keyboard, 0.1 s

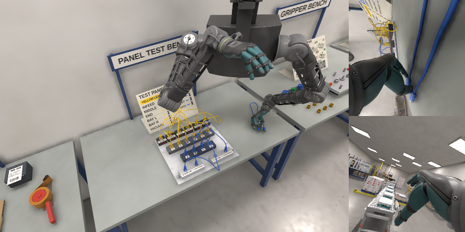R 244 371 586, 46 65 -61, 12 -72 -68, 96, tips 15 -12 123, 21 106 124, 4 106 125, -13 107 122. L 495 1098 1002, -1 59 -81, 100 0 -1, 15, tips 14 -26 124, 15 -67 125, 7 -43 74, -10 -40 66. Base. Camera 1109, -6 68 73, 100 9 0

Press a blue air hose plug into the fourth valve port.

L> x1
